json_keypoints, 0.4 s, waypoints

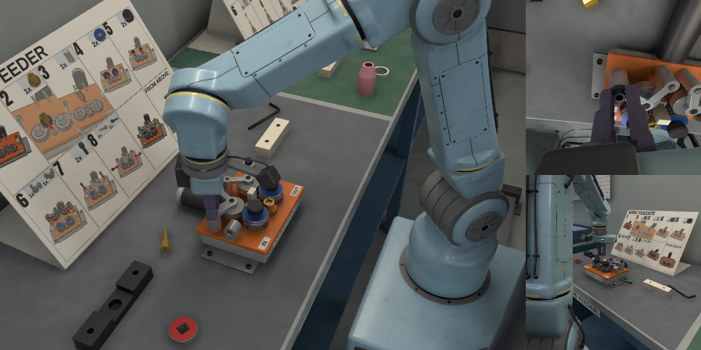R 404 247 85, 0 0 -100, 37 -93 0, 12. Camera 63 773 698, 33 -68 -66, -91 -41 -3
{"arm": {"points": [403.7, 247.2, 205.4, 397.8, 262.1, 85.4, 409.7, 232.2, 85.4]}}

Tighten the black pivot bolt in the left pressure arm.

{"arm": {"points": [409.3, 245.5, 203.4, 413.8, 253.7, 83.3, 404.9, 235.8, 83.5]}}
